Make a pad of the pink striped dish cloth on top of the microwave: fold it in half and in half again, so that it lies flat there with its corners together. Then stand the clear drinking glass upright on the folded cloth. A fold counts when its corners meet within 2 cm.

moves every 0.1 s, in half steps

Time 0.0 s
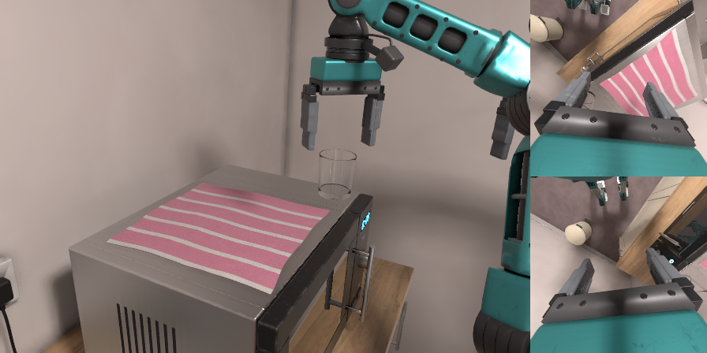C522 R614557424500600500405500469094e683526416 L530551409500600500405500469094e592526383

L500500500500500500460
L488502511502514503460
L470506527506538508460
L450512547508562514500
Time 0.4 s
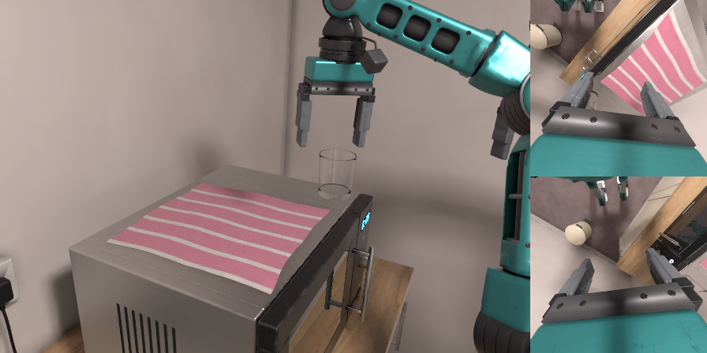C522 R614557424500600500405500469094e683526416 L526552413496600503401496489080e590526383

L435516561509582518460
L429518568510590523460e460510523
L427520569507592527500e466518538
L427522569503592530500e466520538
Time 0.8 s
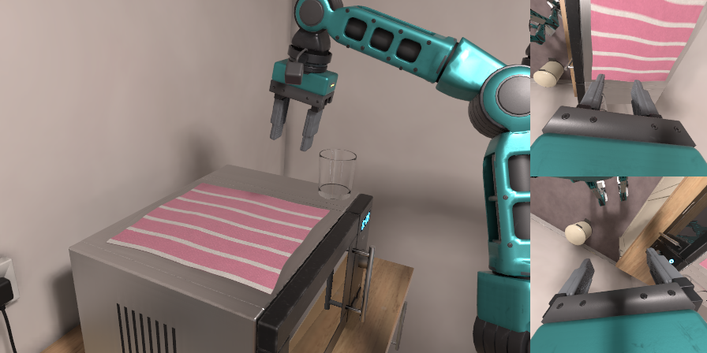C522 R614557424500600500405500469094e683526416 L510556427485598515418479553044e581528387

L425524571501592534500e463518530
L425528571497590537500e463522530
L425530571494588539500e462522526
L425536573492586543500e457520519
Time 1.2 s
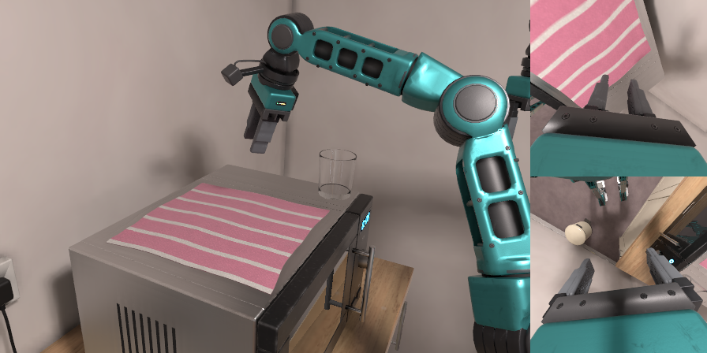C522 R614557424500600500405500469094e683526416 L494562443472592527478467592036e572533394

L425542573489584546500e456522518
L425550573487582547500e459532528
L427558572486578548500e459538533
L431568569485570546500e463544535
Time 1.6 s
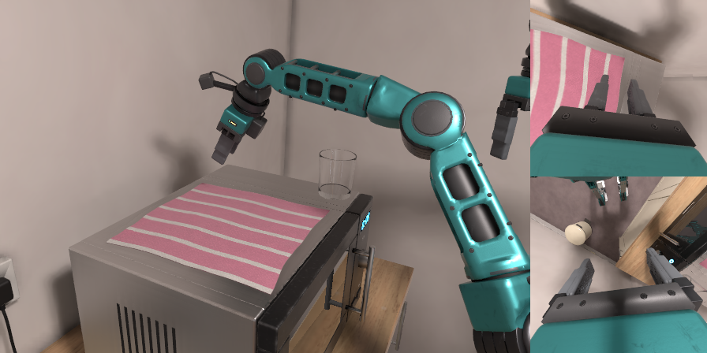C522 R614557424500600500405500469094e683526416 L477574458461584538544481588036e562540399

L438574564485560544500e465546533
L453566547488544534500e475542531
L474546529494524519500e488528521
L490524513497510510500
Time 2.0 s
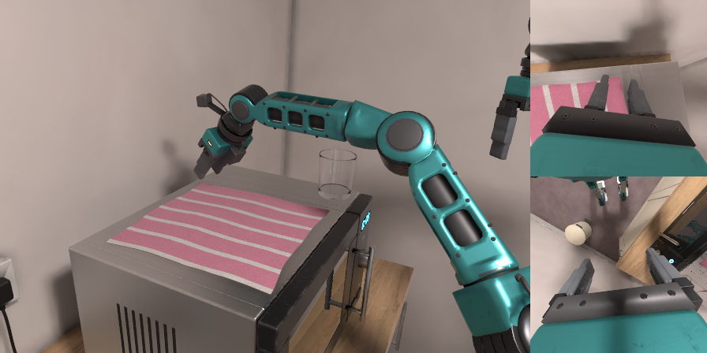C522 R613557424500600500405500469094e683526416 L469586467456579543569499573036e556548405

L498508504500504503500
hold
hold
L500502500
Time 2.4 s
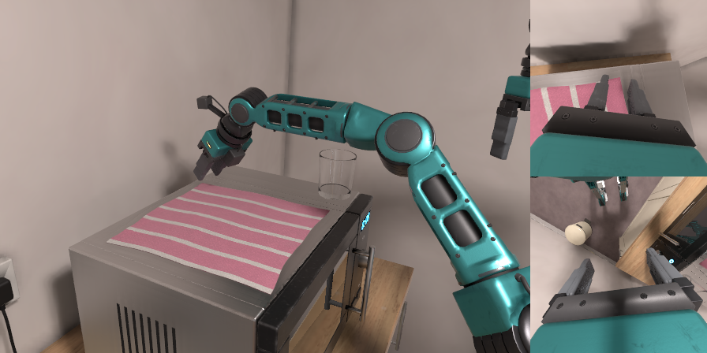C522 R614557424500600500405500469094e683526416 L469587468456578543570500572036e556549406

L500506500
L501510502
L501510502
L500510500
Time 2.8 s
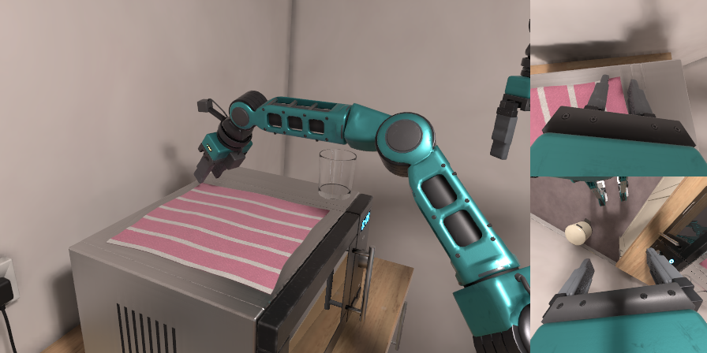C522 R614557424500600500405500469094e683526416 L469589468456578543570500572036e556549406

L502512499
L503512500
L500510500
L500512500
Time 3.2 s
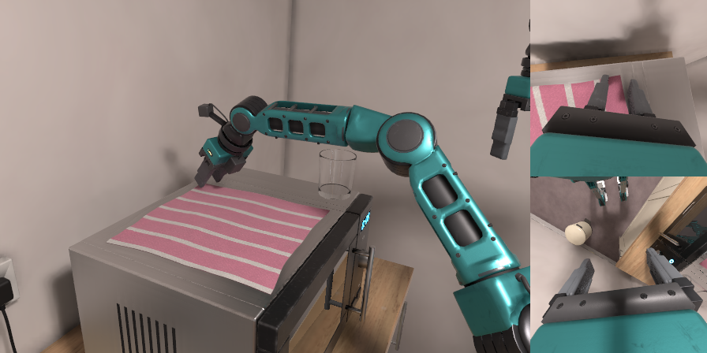C522 R614557424500600500405500469094e683526416 L469591468455578543570500572036e557549407

L500512500
L500510500
L500512500
L500518500
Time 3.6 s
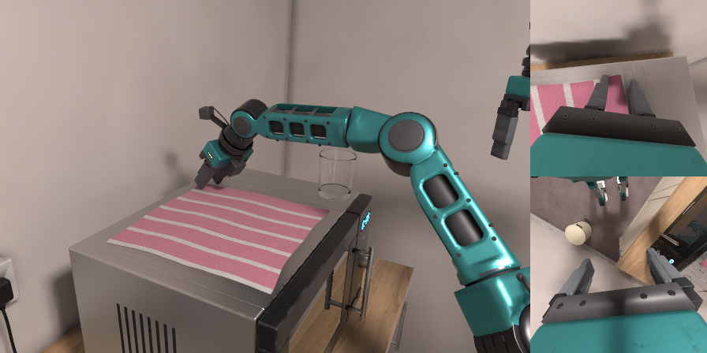C522 R614557424500600500405500469094e683526416 L469592468455578544570500572036e557549407

L498502501500500500500
L498502501498500497500
hold
hold
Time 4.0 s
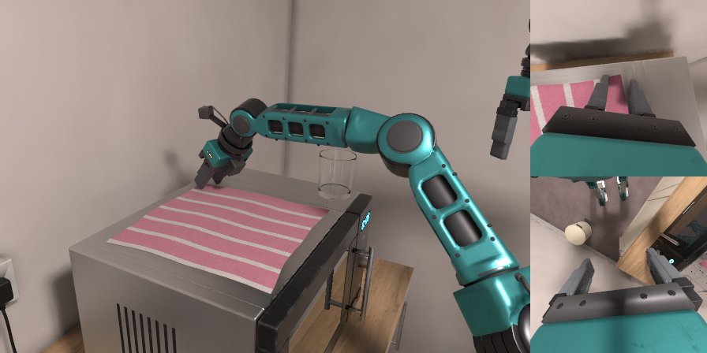C522 R614557424500600500405500469094e683526416 L469592468455578543570501572036e557550407

hold
hold
L499502498502500499464
L498502497
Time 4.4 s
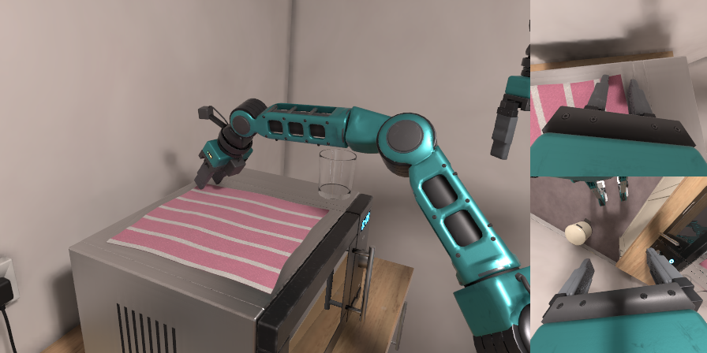C522 R614557424500600500405500469094e683526416 L469592468455578543570500572035e557549407

L494502492
L491502492499500498500
L491502492
L492504493
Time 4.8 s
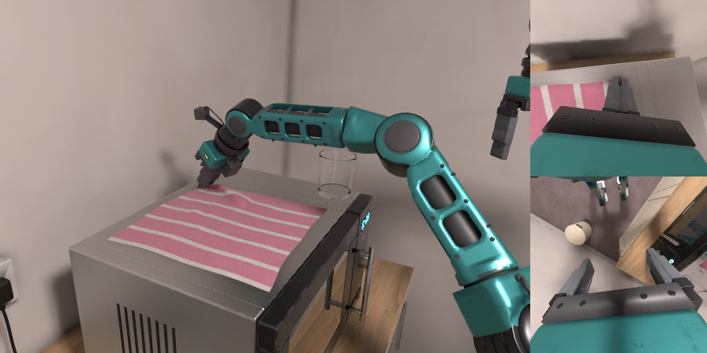C522 R614557424500600500405500469094e683526416 L467592466456579543570500572003e556549406

L492506493
hold
hold
L497506500
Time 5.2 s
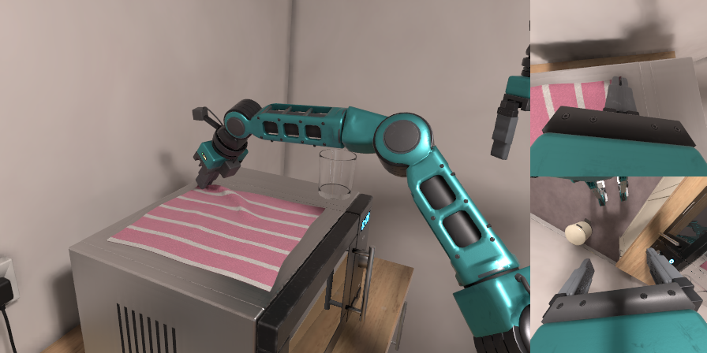C522 R614557424500600500405500469094e683526416 L467592465456579543570500572003e555549405

hold
L498498501
L498482497
L495462494500498500500
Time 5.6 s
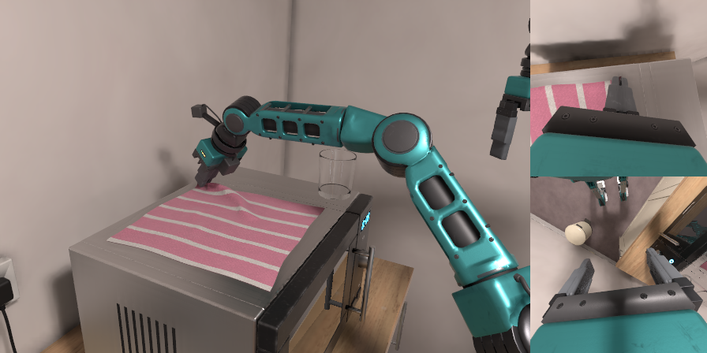C522 R613557424500600500405500469094e683526416 L466590465456579543569500572003e555549405

L491440484499494498500
L486426475498490497500
L480426463498486497500
L473434450498482494500
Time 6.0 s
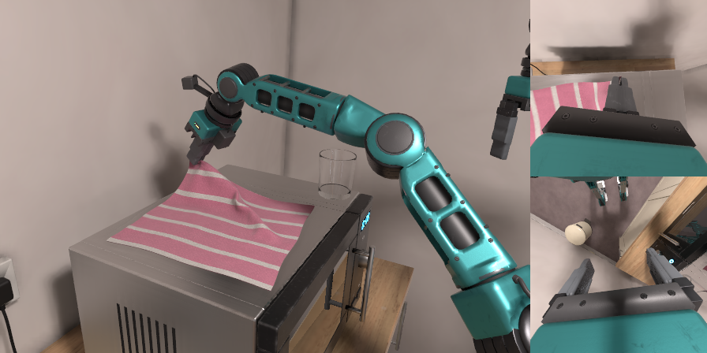C522 R614557424500600500405500469094e683526416 L463574458454581538563499578003e550549402

L469444441498478494500
L465454433498474494500
L463466427495472494500
L460480423495470494500
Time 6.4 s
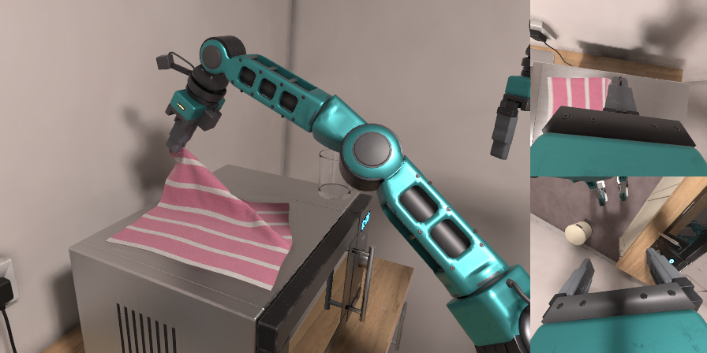C522 R614557424500600500405500469094e683526416 L455565442452584526546498589003e539551395

L458496419496468495500
L459508421498470497500
L463520423499470498500
L465534426497472500500
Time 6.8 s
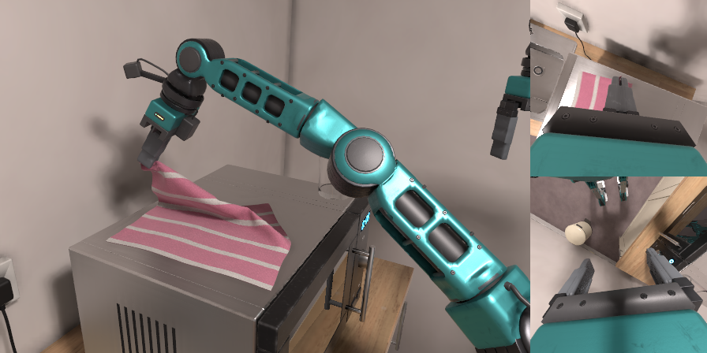C522 R614557424500600500405500469094e683526416 L447568425450585514524498597003e535552391

L468548434497474500500
L471560444497478500500
L478570457497482500500
L486576468498488501500e518498517
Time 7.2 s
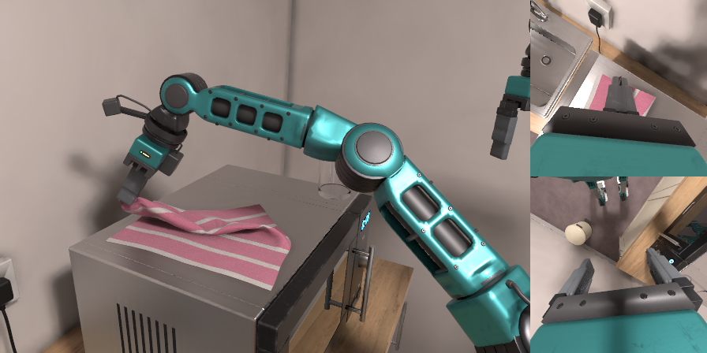C522 R613557424500600500405500469094e683526416 L441582413449586504509500600003e539551394

L493564480498494501500e515498514
L497546492500496500500e508502511
L499524498500498500500
hold
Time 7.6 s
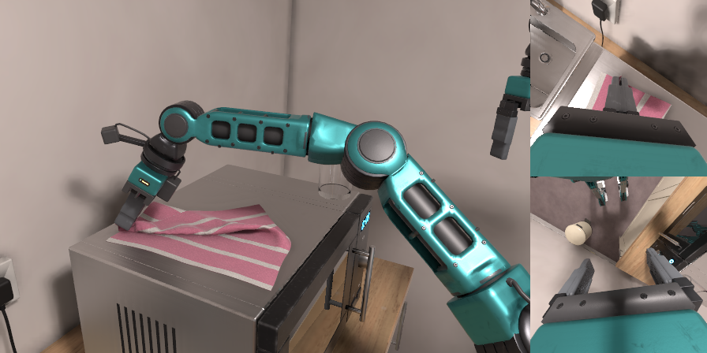C522 R613557424500600500405500469094e683526416 L440591411448586503506501600003e541551396

hold
hold
L500500500500500500534
hold
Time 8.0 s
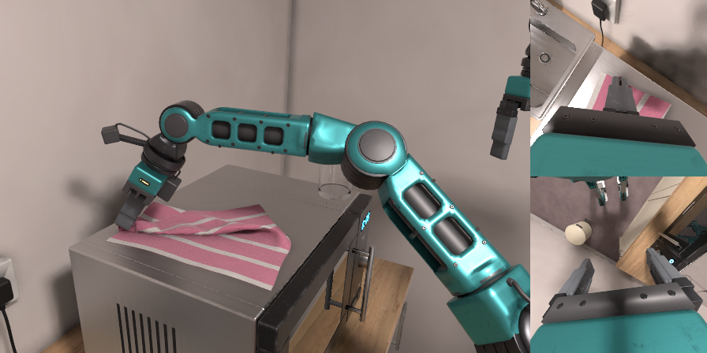C522 R614557424500600500405500469094e683526416 L440591411448586503507501600007e541551396

hold
hold
hold
hold
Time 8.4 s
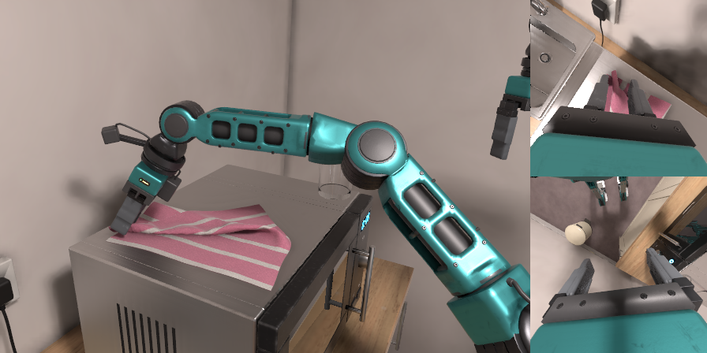C522 R614557424500600500405500469094e683526416 L440591411448586503506501600037e541551396

L499500498
L495502484
L489504466
L488504457
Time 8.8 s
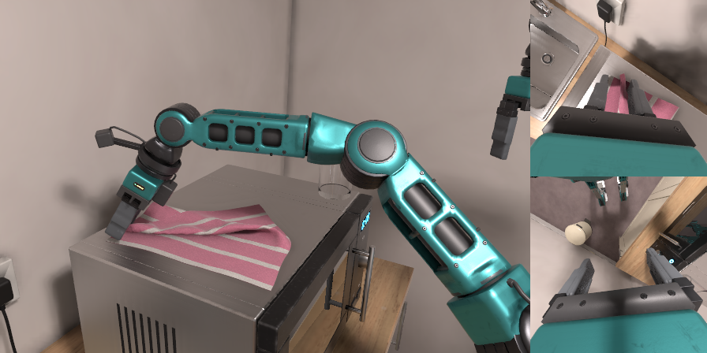C522 R614557424500600500405500469094e683526416 L439591407448586503506501600037e540550395

L488502457
L486500458
L489498461
L504478479499500498500
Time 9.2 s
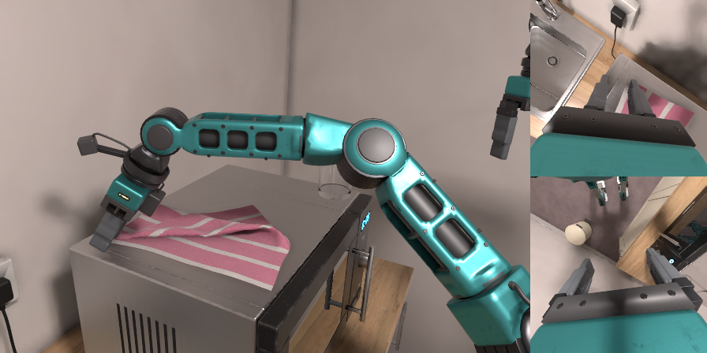C522 R613557424500600500405500469094e683526416 L437591398449586503506500600037e538548390

L525452506499498496500
L554444539501498494500
L579452563500498493500
L591464575500496490500
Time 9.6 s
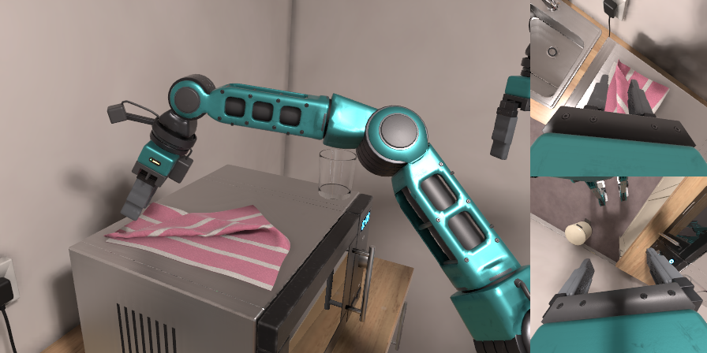C522 R614557424500600500405500469094e683526416 L450579408452588502505500600037e546544394

L593476578499496488500
L593488578499496488500e561494532
L597496577500498490500
L599504573501498492500
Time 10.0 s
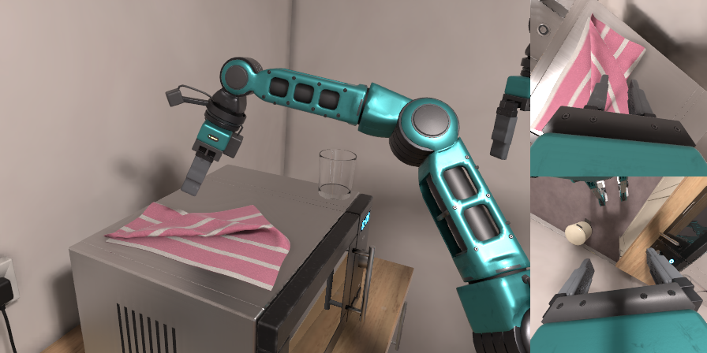C522 R614557424500600500405500469094e683526416 L471577425459591501503500600037e560543402

L600514570500498493500
L599528566500498493500
L597538560e578510524
L571532542
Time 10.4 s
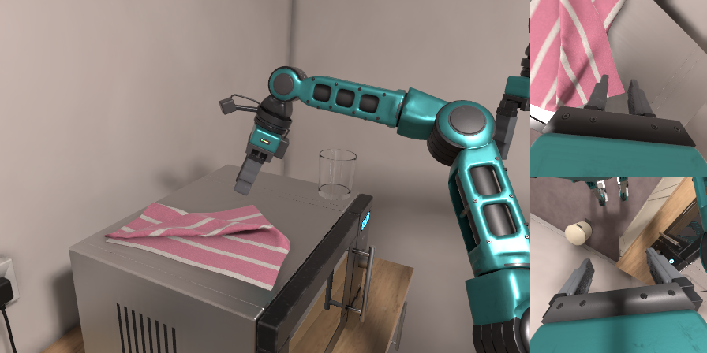C522 R614557424500600500405500469094e683526416 L492584439462593501501500600037e577545409

L542520523
L517512510
L504504502
hold
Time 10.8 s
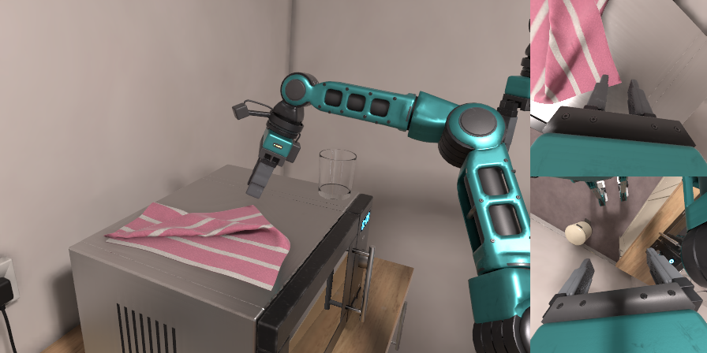C522 R614557424500600500405500469094e683527416 L496586441462593501501500600037e583546410

hold
hold
hold
L497498500
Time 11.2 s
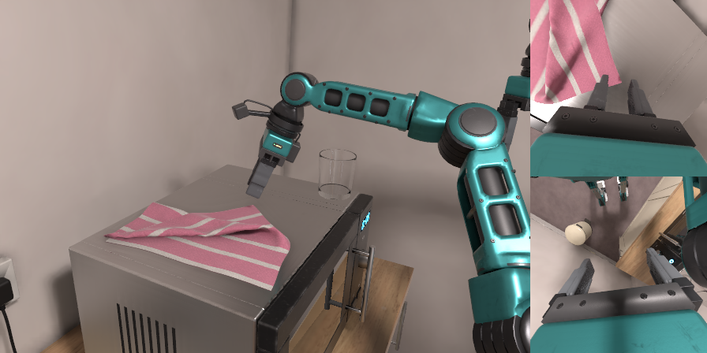C522 R614557424500600500405500469094e683527416 L496585441463593501501500600037e582546410

hold
hold
hold
L496508498500496500500
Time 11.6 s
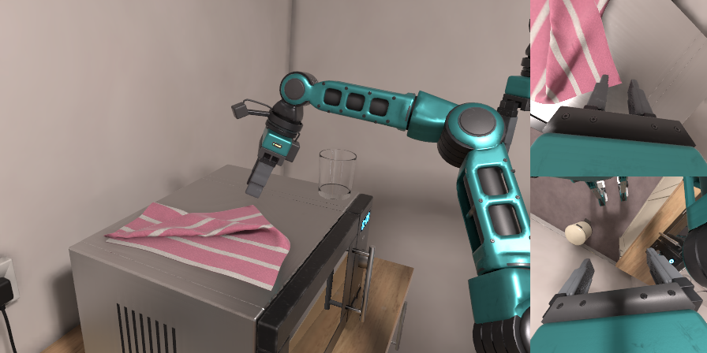C522 R614557424500600500405500469094e683527416 L495585441462593501501500600037e582546410

L490518497500494500500
L488528497499494498500
L489534496499494498500
L493530498500494500500
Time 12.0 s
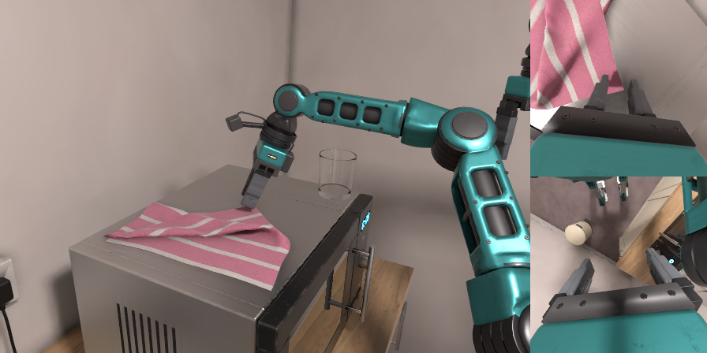C522 R613557424500600500405500469094e683527416 L493592440463593498496500600037e581548412

L499520498
L500510500
hold
hold
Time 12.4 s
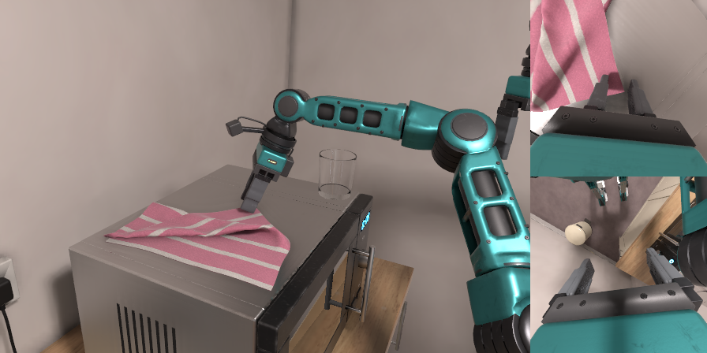C522 R614557424500600500405500469094e683527416 L493593440463593498495500600037e581549413

L500504500500500500464
L499504496
L500504490
L499504488
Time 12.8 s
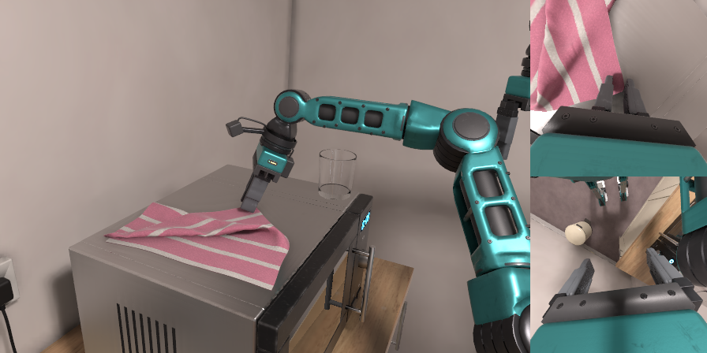C522 R614557424500600500405500469094e683527416 L493593439463593498495500600018e582548412

L500504490
L500504490
L500506490
L500506493
